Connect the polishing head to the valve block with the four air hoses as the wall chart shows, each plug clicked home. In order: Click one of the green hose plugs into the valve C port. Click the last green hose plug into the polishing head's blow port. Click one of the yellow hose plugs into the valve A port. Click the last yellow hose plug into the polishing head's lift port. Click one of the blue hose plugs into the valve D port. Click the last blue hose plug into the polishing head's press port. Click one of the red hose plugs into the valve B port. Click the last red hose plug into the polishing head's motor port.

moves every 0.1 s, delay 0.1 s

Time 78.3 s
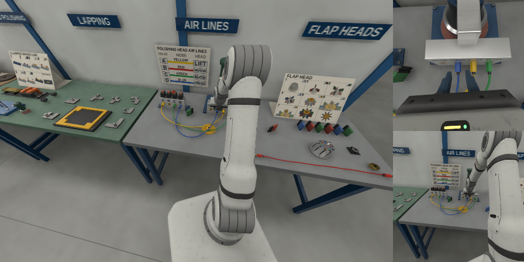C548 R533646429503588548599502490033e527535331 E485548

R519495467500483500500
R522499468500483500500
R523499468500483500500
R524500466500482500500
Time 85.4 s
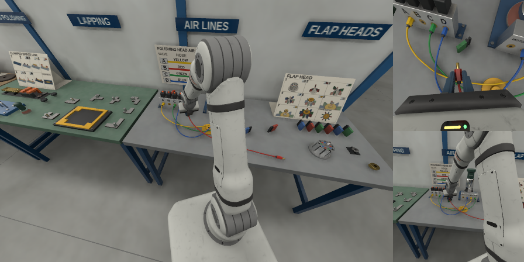C548 R481643415491588546599502516017e508529321 E485548

R460504534501515501500
R460505534501515501500
R459505534501514500500
R459506533500512500500
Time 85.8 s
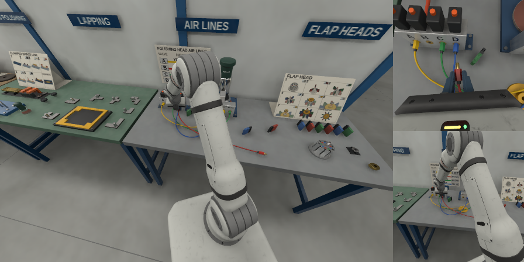C548 R464645430501588547600502494017e496540332 E485548

R459508532500509500500
R464514528501505501500
R469520524
R481520517
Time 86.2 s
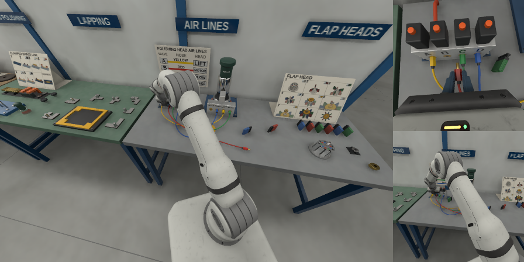C548 R447649443508588546598502480017e484557342 E485548

R492518511
R499510504
R500503501500500500500
hold
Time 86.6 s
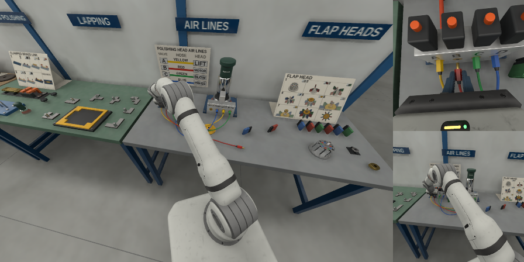C548 R442656448507588547598502480017e480566347 E485548

R500500500
hold
R501499501
R501498502
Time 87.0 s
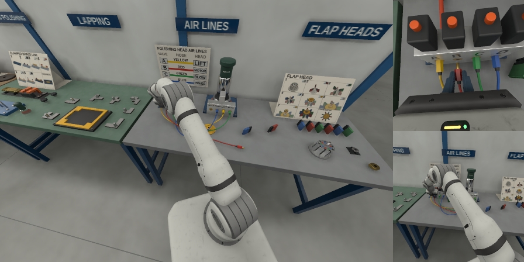C548 R442656449508588547598502480017e480566347 E485548

R502499504
R502499505
R501500505
R501499506
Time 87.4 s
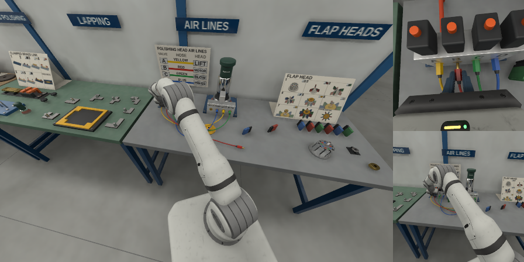C548 R442656450507588547598502480017e481567348 E485548

R502500506
R502500506
R501500506
R502500507
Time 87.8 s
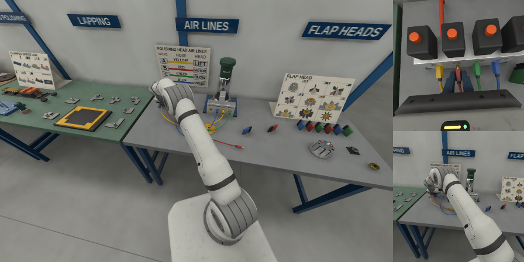C548 R443656453507588546598502480017e481569349 E485548

R502500507
R502500508
R502500510
R502500511
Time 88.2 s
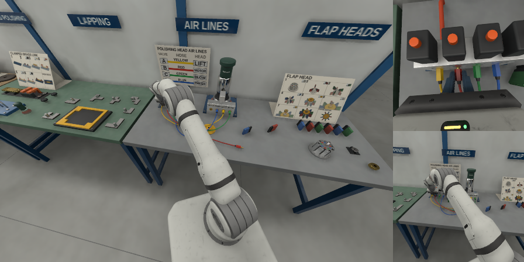C548 R443656454508589546598502480017e481571351 E485548

R502500510
R500500501501500500500
hold
hold
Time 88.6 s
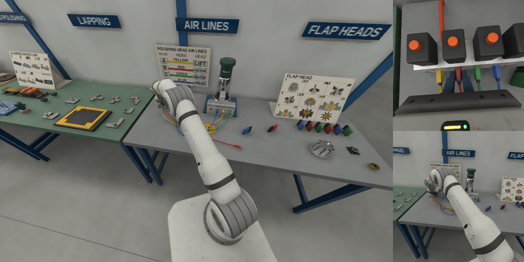C548 R443656454508589546598502480017e481572351 E485548

hold
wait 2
R500500500501500500500
R500500499
hold
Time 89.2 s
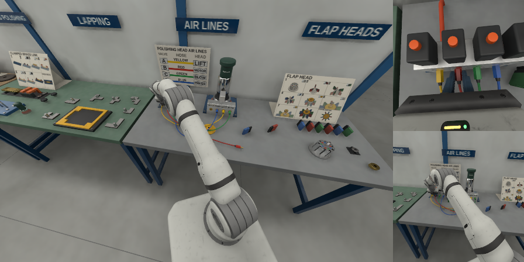C548 R443656454508588546598502480017e481571350 E485548

hold
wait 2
R500500499500500500516
hold
hold
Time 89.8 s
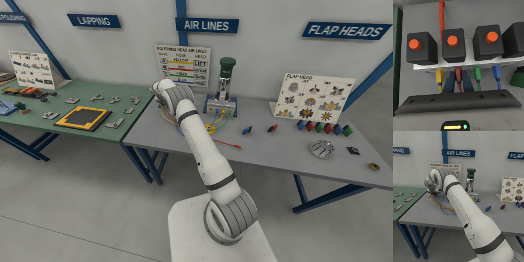C548 R443656454508588547598502480022e481571350 E485548

hold
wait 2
R500494498
R499484494
R501474486500503500500
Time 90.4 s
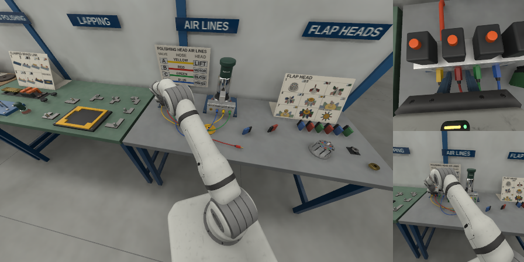C548 R443655454508588547598502480033e481570350 E485548

R506468476500508500500
R518474470500513500500
R533486467500516500500
R544496467500518500500
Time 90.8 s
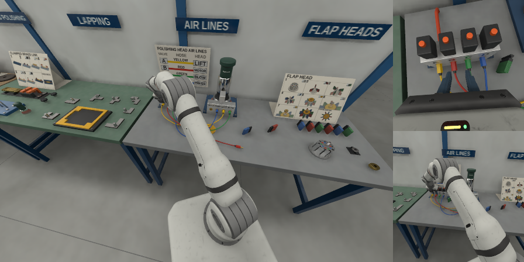C548 R446644445512588546595502470033e483558343 E485548

R548498468499518500500
R548499468499518500500
R548500468500518499500
R548500467500518499500
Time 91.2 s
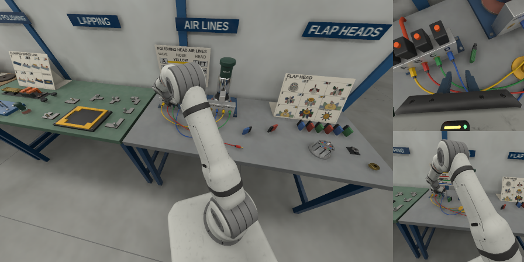C548 R466643432523588541585503447033e490546335 E485548

R548500468499518500500
R548500468499518500500
R548500468500518500500
R548500468500518499500
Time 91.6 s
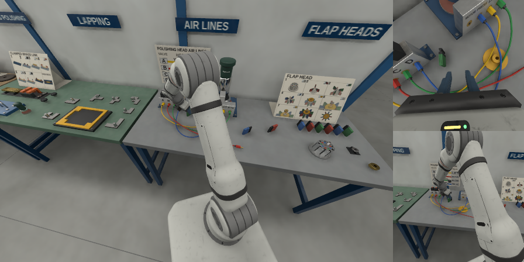C548 R486643418533588534568502427033e498537329 E485548

R548501468499518499500
R547501468499518500500
R547500467500518500500
R547499467500517500500
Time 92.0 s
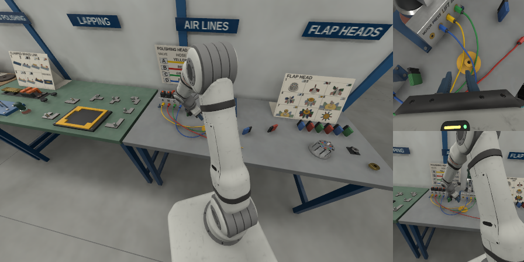C548 R506643404541588524547502412033e506531323 E485548

R547499468500517500500
R547499468499518499500
R547499467499518499500
R546499466500518500500
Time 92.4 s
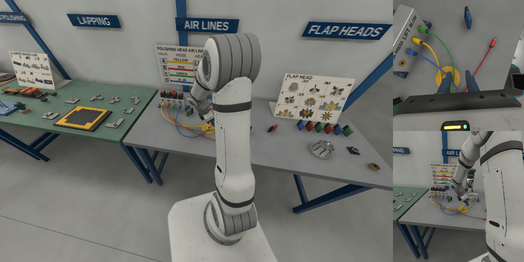C548 R526643391546588513523502403033e514526317 E485548

R546499467500518500500
R546503468500517499500
R545510469499517499500
R539518471499517500500
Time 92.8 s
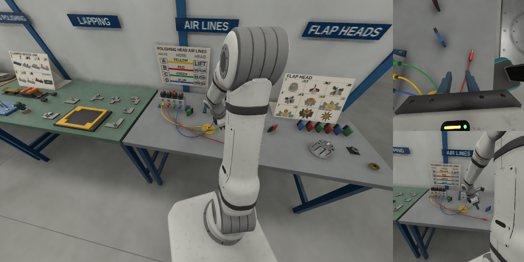C548 R546643377548588501497503400033e522523312 E485548

R531527477500516500500
R521529484500513499500
R512524490500509499500
R506514495500505500500
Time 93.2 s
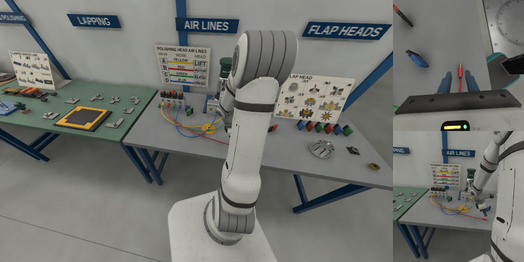C548 R560653366547588490475502403033e528526317 E485548

R502506498
hold
hold
hold
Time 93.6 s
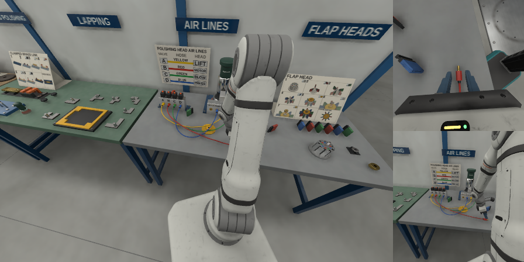C548 R562657365546588488470502405033e529528320 E485548

R499506500500501500500
R498513500500502500500
R498517501
R499517501
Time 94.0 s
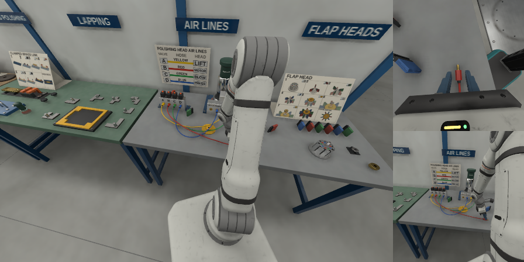C548 R561661365546588487469502405033e529529322 E485548

R499513500
R499509500
R500504499
hold
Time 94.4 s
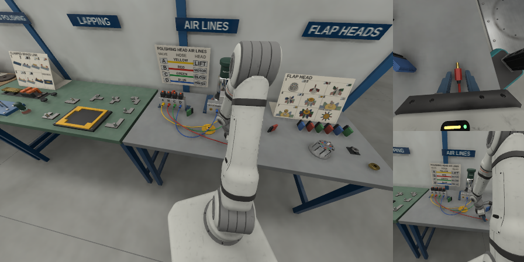C548 R561666365546588487469502405033e530532327 E485548

hold
R500500500
R500500500500500500468
hold
hold
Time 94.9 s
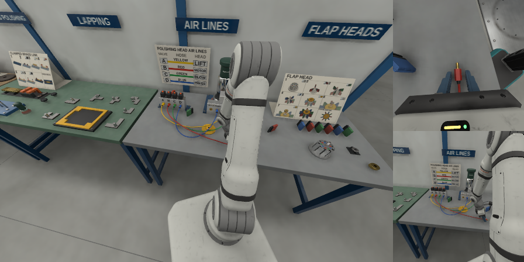C548 R561666365546588487469502405033e530532327 E485548

hold
hold
hold
R500498501
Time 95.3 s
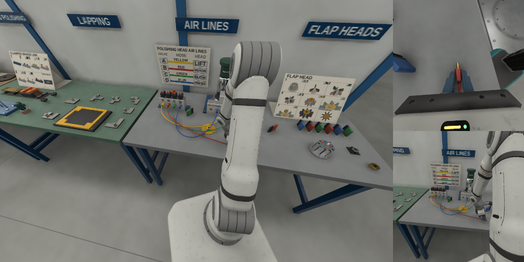C548 R561666365546588487469502405017e530532327 E485548

R498490502500498500500
R497481504500495500500
R494478507500490500500
R492481511500485500500
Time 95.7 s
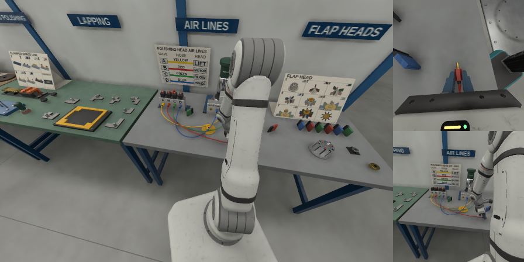C548 R560661366546588490474502404017e529530324 E485548

R489485515500482500500
R487487518500482500500
R486488521500482500500
R485488522500481500500
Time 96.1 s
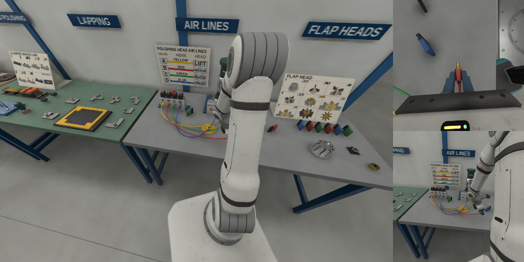C548 R555654373548588501499502400017e526526318 E485548

R485488523500481500500
R485489524500481500500
R484490527500481500500
R483491529500481500500
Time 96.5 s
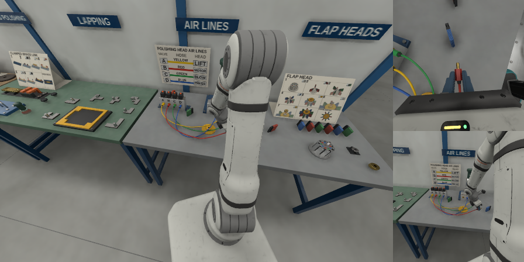C548 R548650383546588514527502404017e523525316 E485548

R482492532501482500500
R481494535501482500500
R479496538500481500500
R477498540500481500500
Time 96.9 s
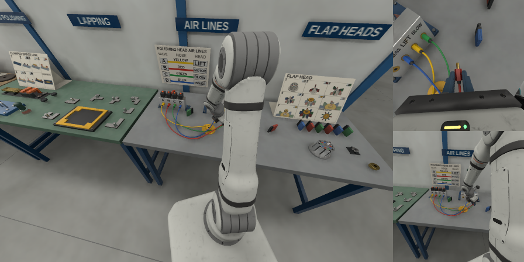C548 R540647398540588526552502415017e521526317 E485548

R478500540500481500500
R479500539500481501500
R482501535500481501500
R484501531501482500500
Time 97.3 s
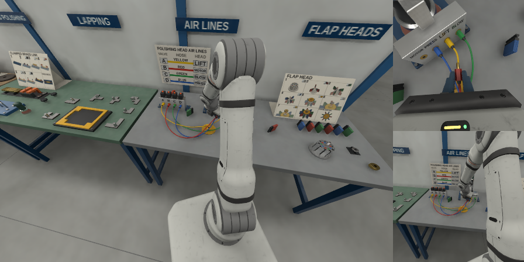C548 R531646414531588536574502432017e519530324 E485548

R486501527501482500500
R488502524501481500500
R490504520500481500500
R492506518500482500500
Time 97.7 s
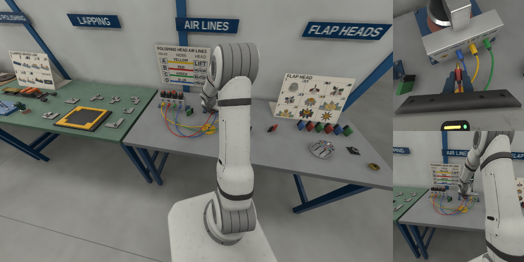C548 R525647425520588544589502455017e519533329 E485548

R493509517500483501500
R495513515500485501500
R497516511500489500500
R498515507500494500500
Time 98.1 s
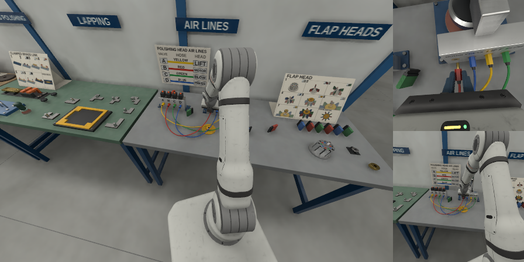C548 R522652432509588547597502477017e520537334 E485548

R499509503
hold
hold
hold
hold
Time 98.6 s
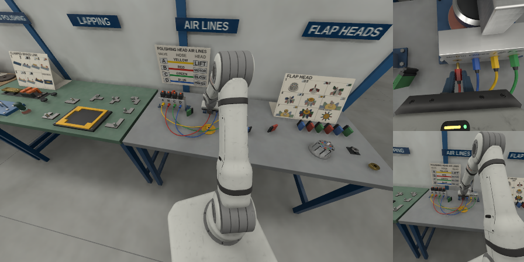C548 R522656433508588547598502480017e521540337 E485548

R500500501
R501499503
R501500504
R501500505
R501499506
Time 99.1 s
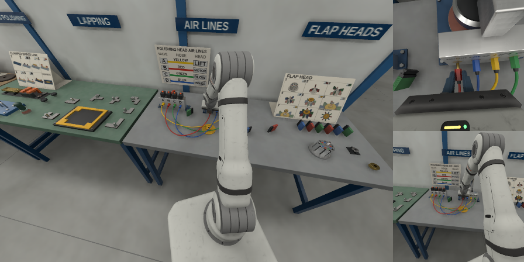C548 R522656434508588547598502480017e521540338 E485548

R501499506
R502500505
R501500506501499500500
R502500508
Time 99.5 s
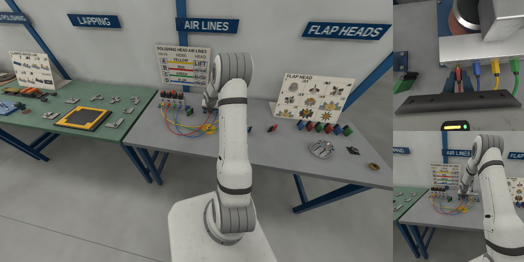C548 R522655437507588547598502480017e521541339 E485548

R502500508
R501500508
R502500510
R502500511
